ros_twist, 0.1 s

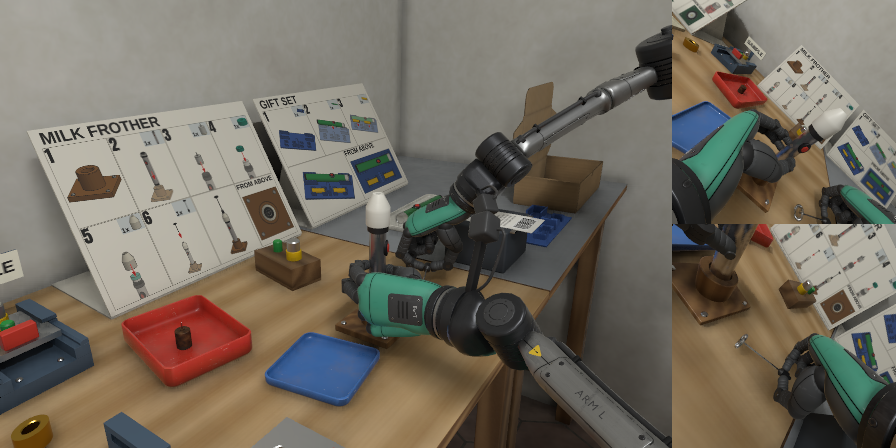R 539 -136 18, 5 -15 -99, 94 33 0, 1, tips 18 35 106, 18 57 108, 7 45 63, -10 43 56, -22 42 51. L 526 36 88, 63 -76 -18, -77 -64 0, 17, tips 15 -31 124, 24 -63 125, 6 -63 125, -10 -43 56, -22 -41 51. Base. Camera 196 570 383, 56 -75 -34, -81 -59 -2

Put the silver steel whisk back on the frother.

right_twist: {linear: {x: 0.001, y: 0.002, z: 0.020}, angular: {x: 0.00, y: 0.00, z: 0.00}}
right_gripper: {position: 0.000}
right_thumb: {thumb_x: 0.000, thumb_y: 0.000, thumb_z: 0.000}
right_index: {index_x: 0.000, index_y: 0.000, index_z: 0.000}
right_middle: {middle_x: 0.000, middle_y: 0.000, middle_z: 0.000}
right_ring: {ring_x: 0.000, ring_y: 0.000, ring_z: 0.000}
right_little: {little_x: 0.000, little_y: 0.000, little_z: 0.000}
left_twist: {linear: {x: 0.000, y: 0.000, z: 0.000}, angular: {x: 0.00, y: 0.00, z: 0.00}}
left_gripper: {position: 0.002}
left_thumb: {thumb_x: 0.000, thumb_y: 0.000, thumb_z: 0.000}
left_index: {index_x: 0.000, index_y: 0.000, index_z: 0.000}
left_middle: {middle_x: 0.000, middle_y: 0.000, middle_z: 0.000}
left_ring: {ring_x: 0.000, ring_y: 0.000, ring_z: 0.000}
left_little: {little_x: 0.000, little_y: 0.000, little_z: 0.000}
cmd_vel: {linear: {x: 0.000, y: 0.000}, angular: {z: 0.00}}
